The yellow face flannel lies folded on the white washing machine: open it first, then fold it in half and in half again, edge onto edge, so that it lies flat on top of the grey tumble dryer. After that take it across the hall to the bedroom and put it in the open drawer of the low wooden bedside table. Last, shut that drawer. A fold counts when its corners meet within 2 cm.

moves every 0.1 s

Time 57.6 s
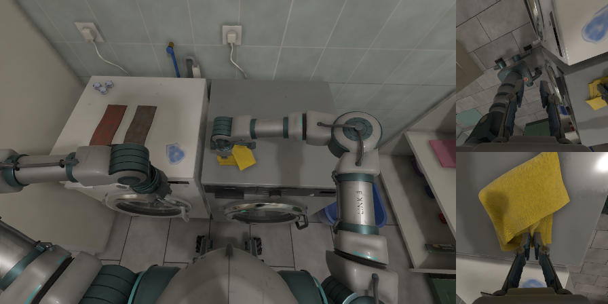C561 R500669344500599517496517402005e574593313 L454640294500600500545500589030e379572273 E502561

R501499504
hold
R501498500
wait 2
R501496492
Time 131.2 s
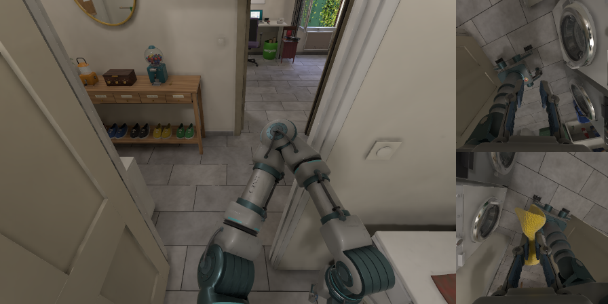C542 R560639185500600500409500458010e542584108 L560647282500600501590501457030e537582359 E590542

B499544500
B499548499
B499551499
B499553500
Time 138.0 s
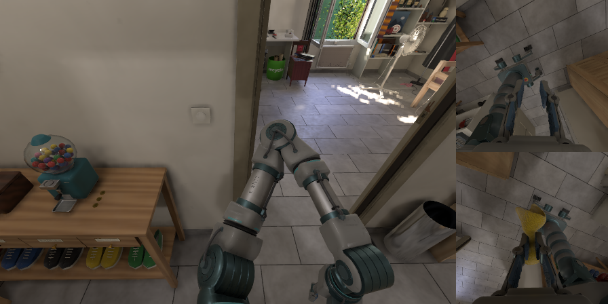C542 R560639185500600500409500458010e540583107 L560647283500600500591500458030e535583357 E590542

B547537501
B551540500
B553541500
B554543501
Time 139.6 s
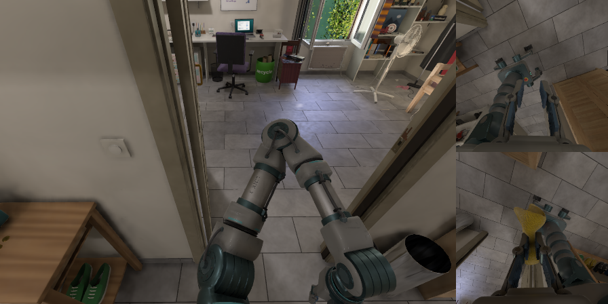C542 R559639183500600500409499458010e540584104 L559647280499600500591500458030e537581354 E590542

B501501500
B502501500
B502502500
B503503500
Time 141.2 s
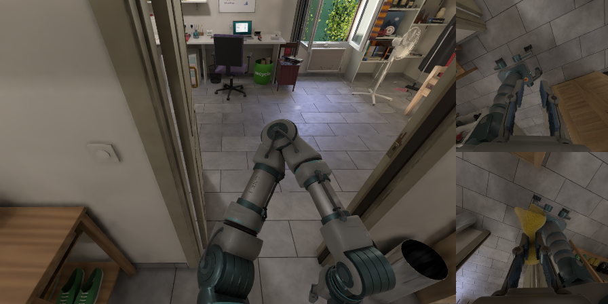C542 R560639184500600500409500458010e541584106 L560647281500600500590500457030e537582356 E590542

B509507500
B508507500
B508506500
B508506500
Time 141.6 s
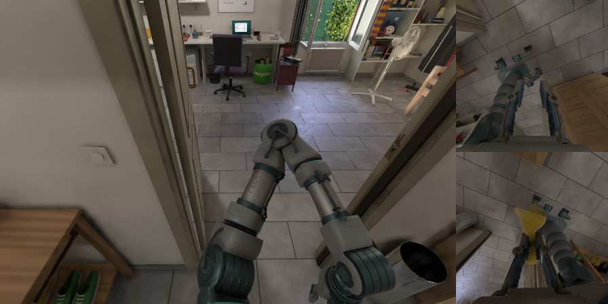C542 R560639184500600500409500458010e541584106 L560647281500600500590500457030e537582356 E590542

B508506500
B507506500
B506505501
B506505501
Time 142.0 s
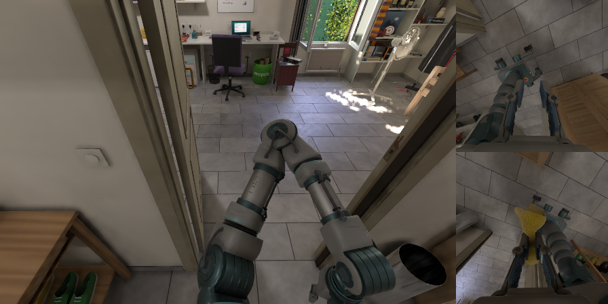C542 R560639184500600500409500458010e541584106 L559647281500600500591500457030e537582356 E590542

B505504500
B505503500
B504503500
B503503500
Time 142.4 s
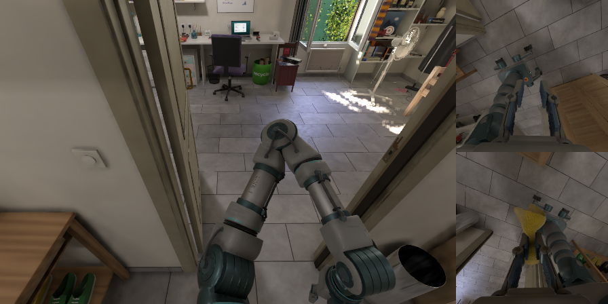C542 R560639184500600500409500458010e541584106 L559647281500600500591501457030e537582357 E590542

B502502500
hold
hold
hold
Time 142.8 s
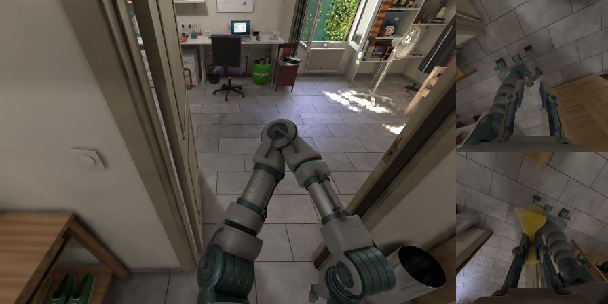C542 R560639184500600500409500458010e541584106 L560647281500600500590500457030e537582356 E590542

B501501500
hold
hold
B501501500
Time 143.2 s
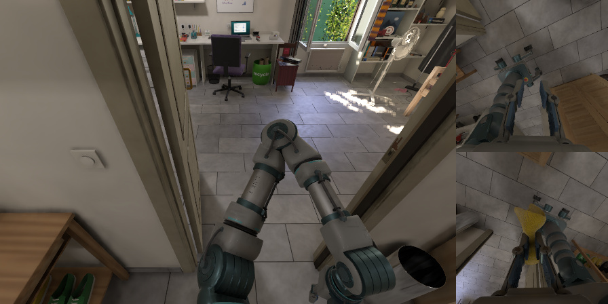C542 R560639184500600500409500458010e541584106 L559647281500600500591501457030e537582357 E590542

B502501500
B502501500
B502502500
B502502500
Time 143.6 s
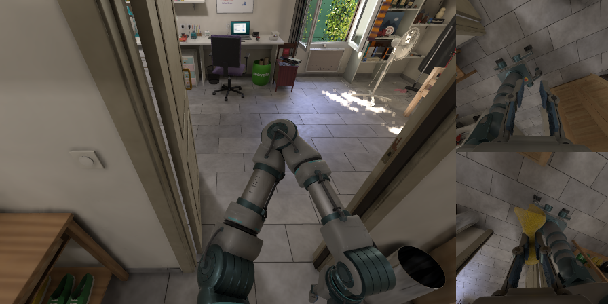C542 R560639184500600500409500458010e541584106 L560647281500600500591501457030e537582357 E590542

B503502500
B503502500
B503503500
B503503500
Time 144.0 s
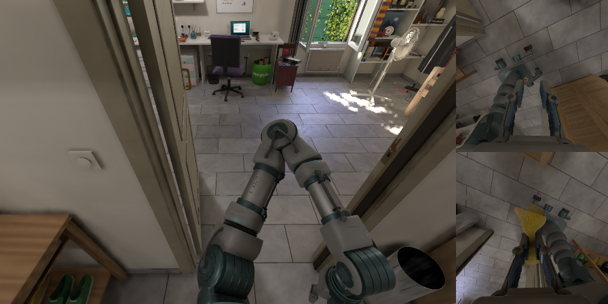C542 R560639184500600500409500458010e541584106 L560647281500600500591501457030e537582357 E590542

B504503500
B504502500
B503502500
B504503500
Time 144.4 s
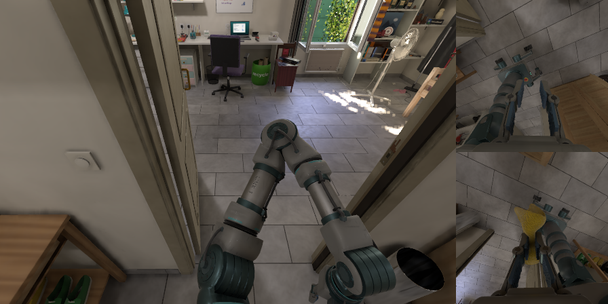C542 R560639184500600500409500458010e542584106 L560647281500600500590500457030e538582357 E590542

B504504500
B504504500
B499499500
R502499501 B493494500
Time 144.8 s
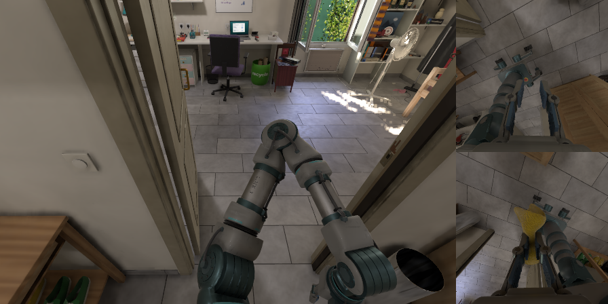C542 R560639184500600500409499458010e542584105 L560647281500600500590500457030e539582356 E590542

B490491500
hold
hold
hold
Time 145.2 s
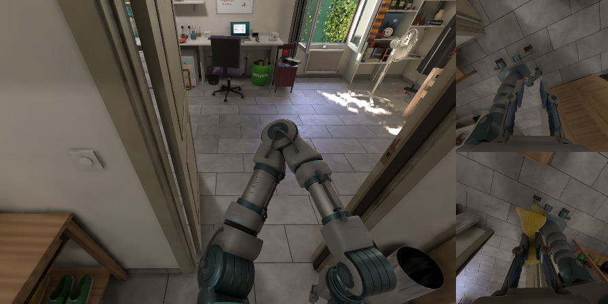C542 R560639184500600501409500458010e541584107 L560647282500600501590500457030e538582358 E590542

hold
hold
hold
hold
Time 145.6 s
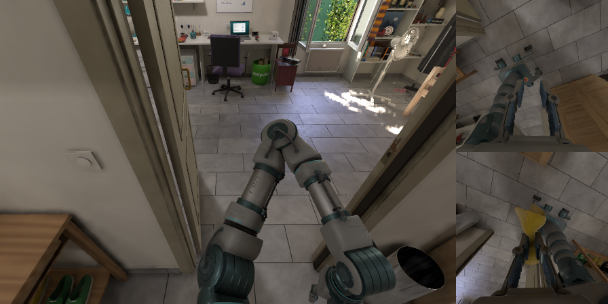C542 R560639184500600500409500458010e541584106 L560647281500600500590500457030e538582356 E590542

hold
hold
hold
hold
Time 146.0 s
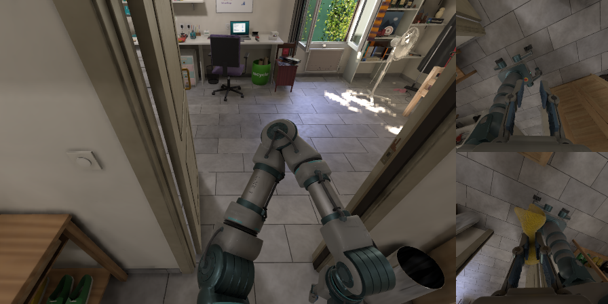C542 R560639184500600500409500458010e541584106 L560647281500600500591500457030e537582357 E590542

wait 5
E499500
E490500
E468499
E439498
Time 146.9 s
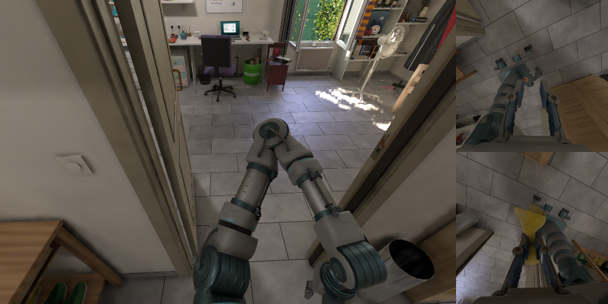C542 R563639188500600500412500452010e550584109 L556647285500600500593500464030e529582359 E586542

E408496
E380495
E358494
E344493
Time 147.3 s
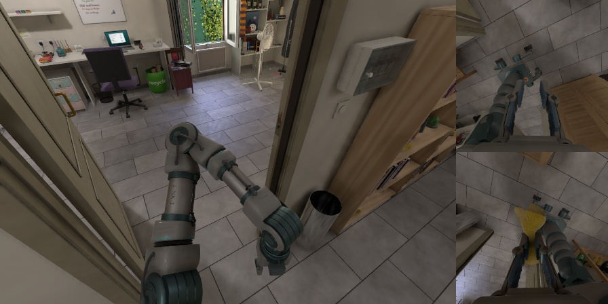C541 R576639223500600500447500415010e603584148 L522647304500600500599500514030e462582355 E557541

E338493
E341493
E352493
E371494
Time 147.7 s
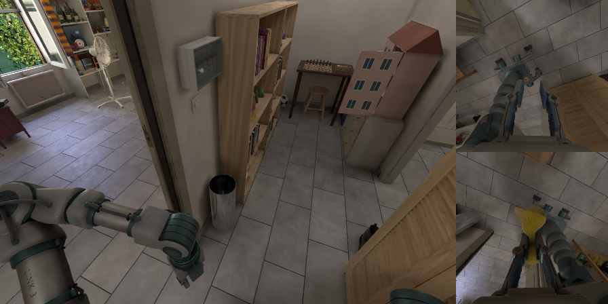C539 R564640271500600500512500401010e633585229 L472648300500600500568500573030e393583303 E518539

E397495
E429497
hold
hold
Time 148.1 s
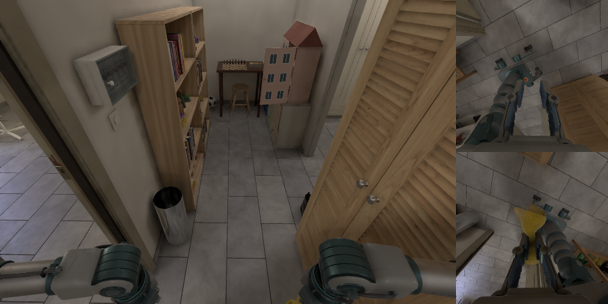C538 R550640287500600500541500409010e627585268 L452648288500600500543500590030e377583267 E501538

hold
hold
hold
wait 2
B500503500
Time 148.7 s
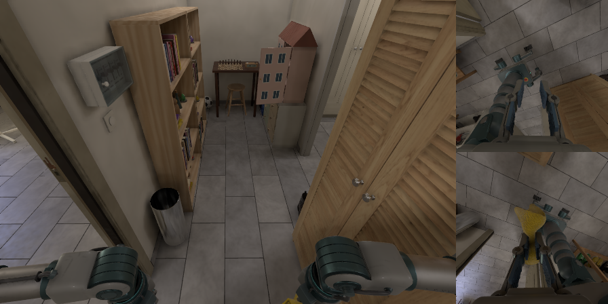C538 R549640288500600500542500409010e627585269 L452648287500600500542500591030e376583265 E500538

B502513500
B504528500
B505543501
B506553501
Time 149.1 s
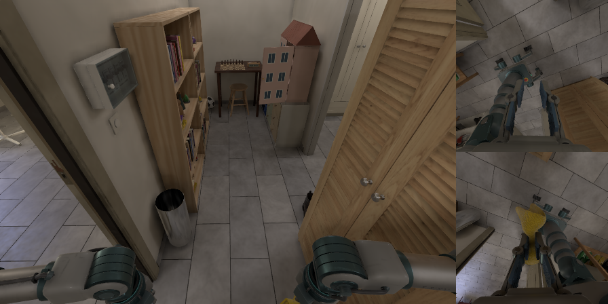C538 R545641288499600500542500409010e623584270 L448648287498600500542501591030e372584264 E500538

B507555501
B506549501
B505536501
B503520500
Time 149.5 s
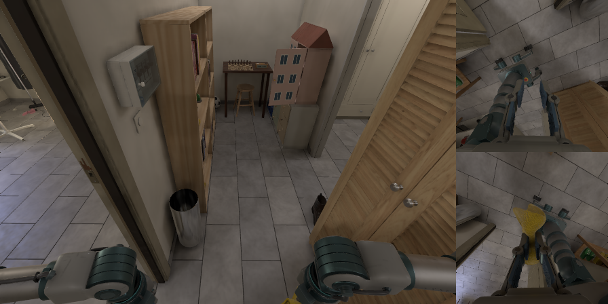C538 R551640288502600500542499409010e632585269 L454649287501600500543500591030e382584264 E500538

B503506500
B509503500
B520509500
B532517499
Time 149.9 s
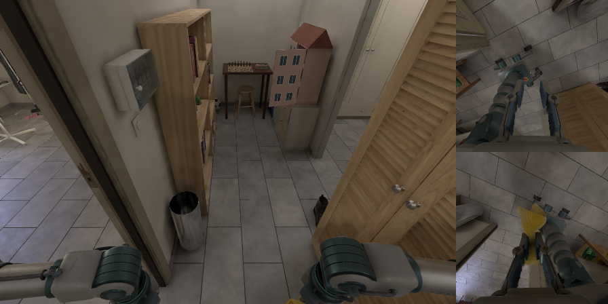C538 R549641289498600500542501409010e626587268 L452647288498600500543501590030e376582267 E500538

B541524499
B549529499
B554531498
B557530498
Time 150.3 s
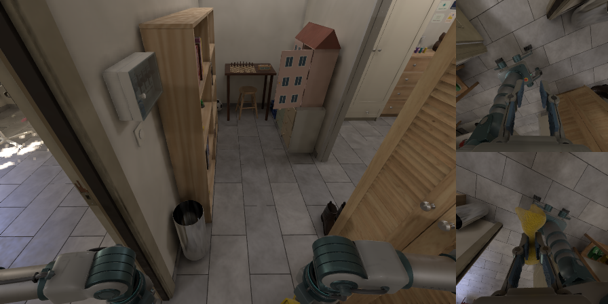C538 R548640288500600500542500409010e627584267 L451648288500600500542500591030e377584262 E500538

B556528499
B555527499
B549524498
B543521499
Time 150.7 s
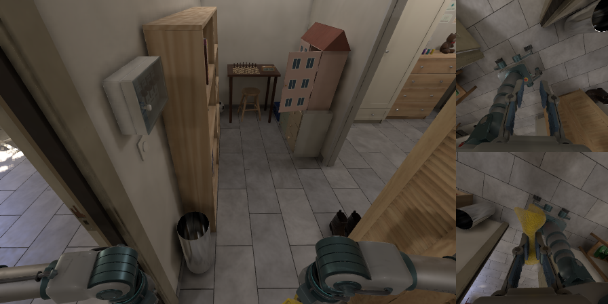C539 R549640287500600499542499409010e629585266 L452648287500600499542501591030e378583262 E500538

B534517499
B523513499
B511507500
B503503500
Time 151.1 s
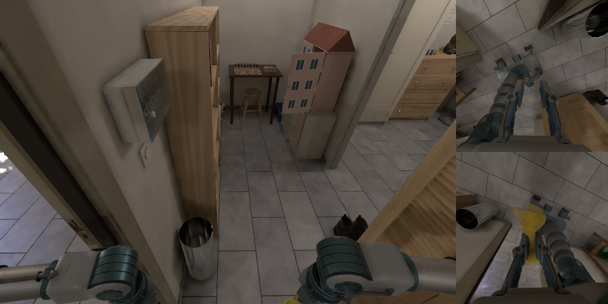C539 R550640287500600499542499409010e629585267 L453648287500600499542501591030e378583264 E500538

B499504500
B499508500
B499513500
B500518500
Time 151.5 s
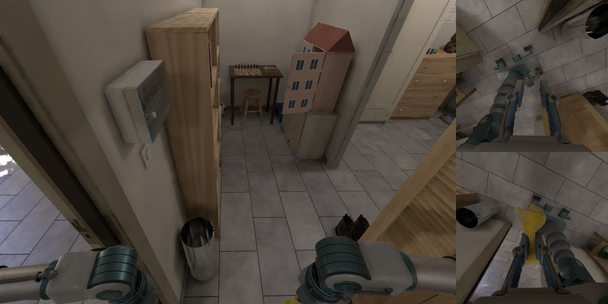C538 R548641288499600500542500409010e626585269 L451648287499600500542501591030e375583265 E500538

B500523499
B500527499
B500530500
B500534500
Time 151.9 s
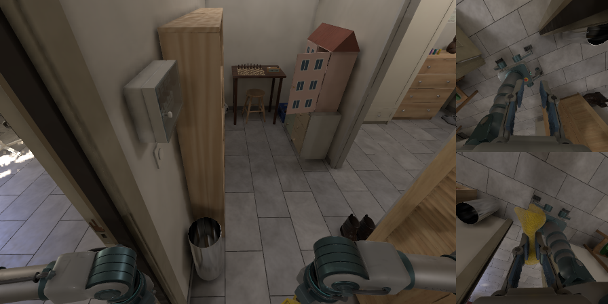C538 R548640288500600500542500409010e627585270 L451648287500600500542500591030e376584265 E500538

B500537499
B500541499
B500545499
B500548499
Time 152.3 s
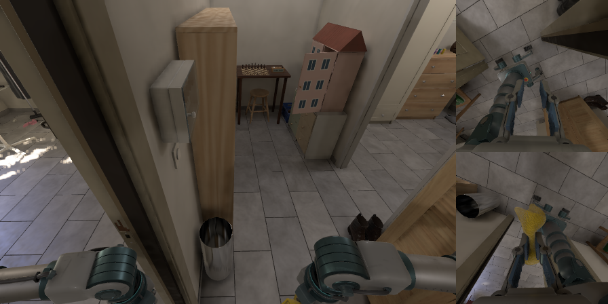C538 R548640288500600500542500409010e627585270 L451648287499600500542501591030e377584265 E500538

B500552499
B500555499
B500558499
B500561499
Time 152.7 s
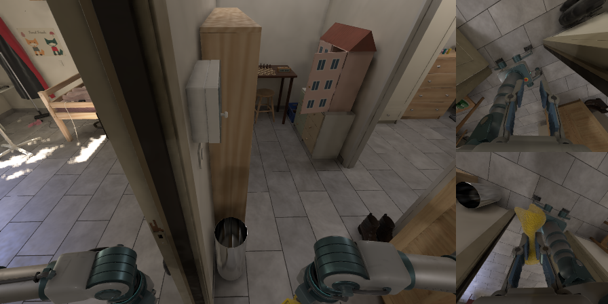C538 R548640288500600500542500409010e628585270 L451648287499600500542501591030e378584265 E500538

B500563499
B500565499
B500568498
B500570498
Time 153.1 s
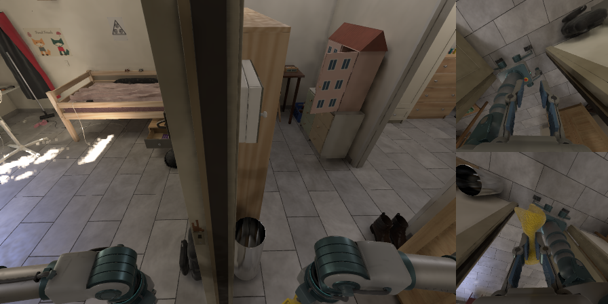C538 R548640288500600500542500409010e629585270 L451648287499600500542501591030e378584265 E500538

B500571499
B500573499
B500575499
B500575498
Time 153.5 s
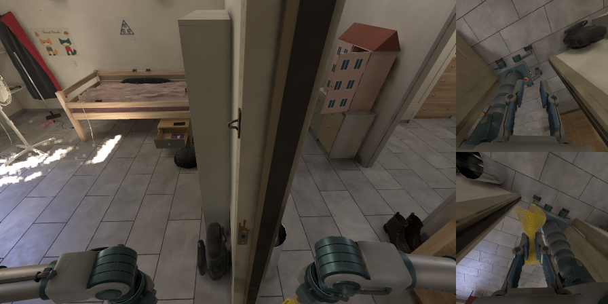C538 R548640288500600500542500409010e630585269 L451648287499600500542501591030e379583265 E500538

B500576498
B500576499
B500577499
B500577498
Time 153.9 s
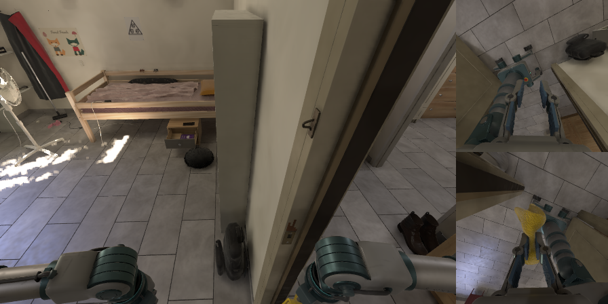C538 R549640288500600500542500409010e630585269 L451648287499600500542501591030e380583265 E500538

B500577498
B501576499
B501575499
B500575499
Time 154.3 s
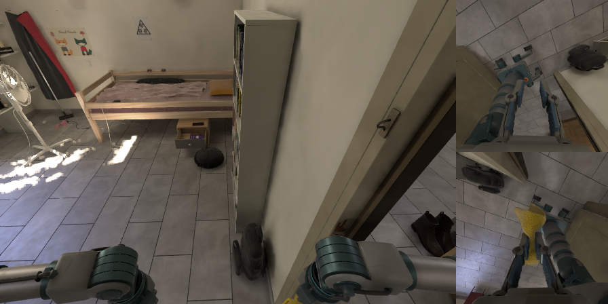C538 R549640288500600500542500409010e631585269 L452648287500600500542501591030e380583265 E500538

B500574499
B500572498
B500570498
B500569499
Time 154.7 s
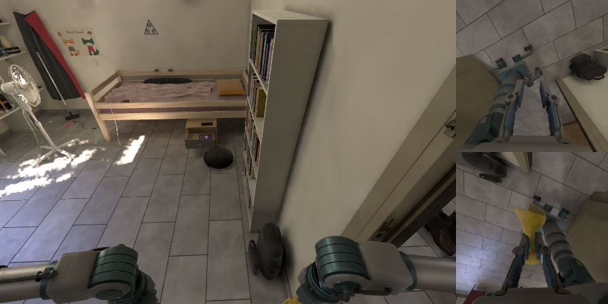C538 R549640288500600500542500409010e631585269 L452648287500600500542500591030e380583265 E500538

B500567499
B500565499
B500561499
B500559499
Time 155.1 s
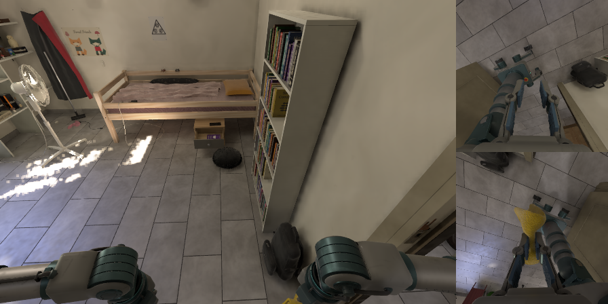C538 R549640288500600500542500409010e631585269 L452648287500600500542500591030e380583265 E500538

B500557499
B500554499
B500550499
B500546499
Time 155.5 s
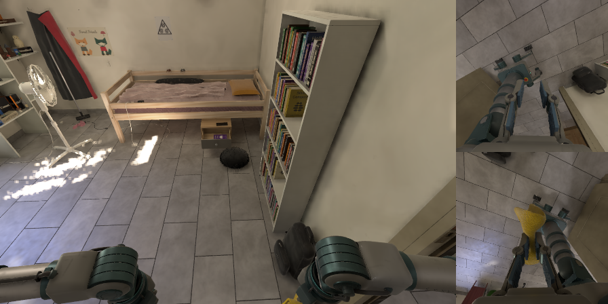C538 R549640288500600500542500409010e630585269 L452648287500600500542500591030e380583265 E500538

B500544499
B500540499
B500536499
B500531500
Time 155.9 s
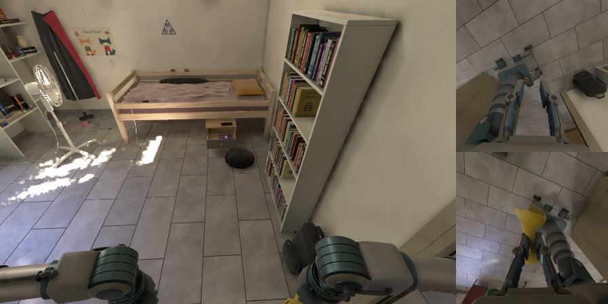C538 R550640288500600500542500409010e630585269 L452648287500600500542500591030e379583265 E500538

B500528500
B500524499
B500520499
B500516500
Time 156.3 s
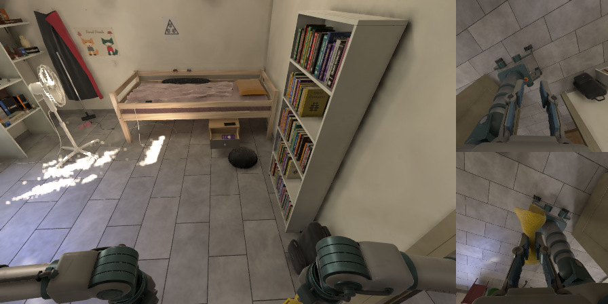C538 R550640288500600500542500409010e629585269 L452648287500600500542500591030e379583265 E500538

B500512500
B500507500
hold
hold
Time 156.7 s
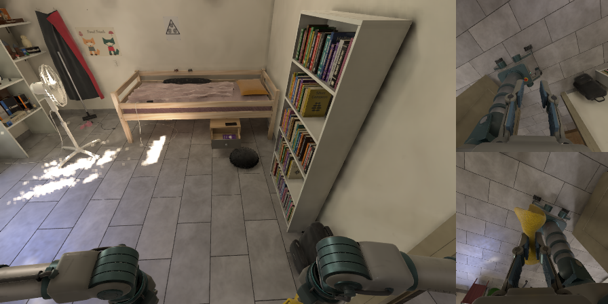C538 R550640288500600500542500409010e628585269 L453648287500600500542500591030e378583266 E500538

hold
hold
hold
hold
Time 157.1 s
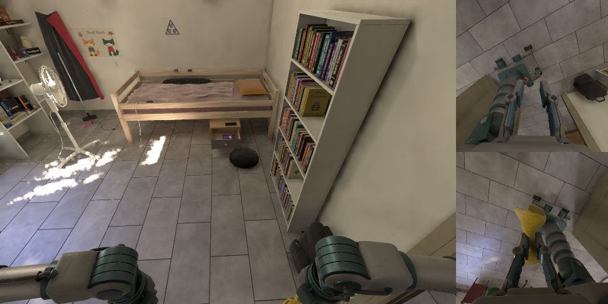C538 R549640288500600500542500409010e627585269 L452648287500600500542501591030e376583265 E500538

hold
hold
hold
B501500500
B505501500
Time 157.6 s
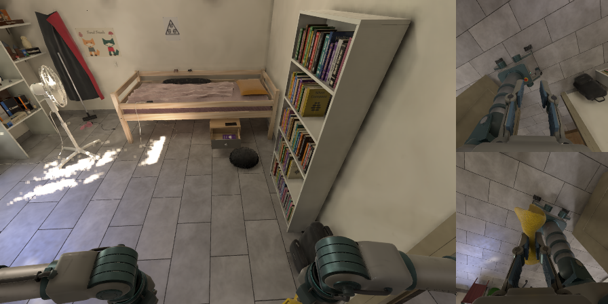C538 R549640288500600500542500409010e627585269 L452648287500600500542500591030e376583265 E500538

B511502500
B517502500
B522503501
B528504501
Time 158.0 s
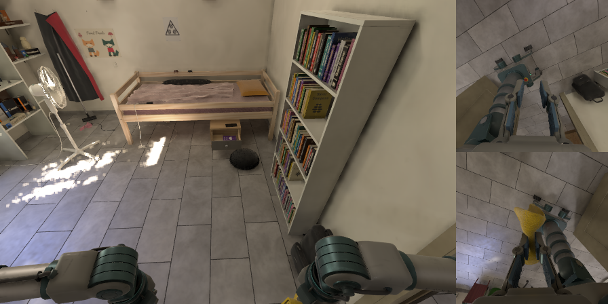C538 R549640288500600500542500409010e626585269 L452648288500600500542500591030e376583266 E500538

B534506501
B539506501
B543507501
B548507501
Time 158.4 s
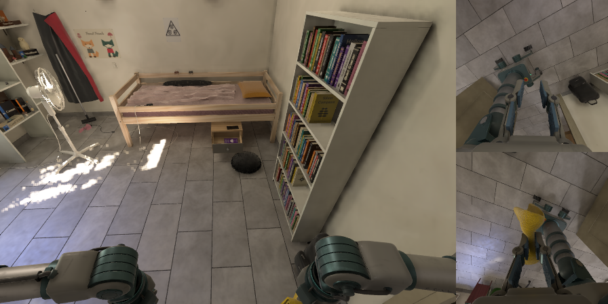C538 R549640288500600500542500409010e626585270 L452648288500600500542500591030e376583266 E500538

B552508501
B557508501
B560509501
B564510501
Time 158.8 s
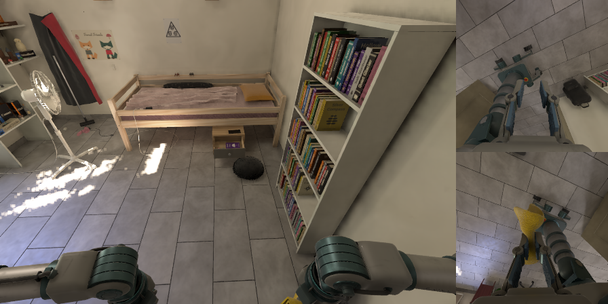C538 R549640288500600500542500409010e626585270 L452648288500600500542500591030e376583266 E500538

B566511501
B569511502
B571511502
B572511501
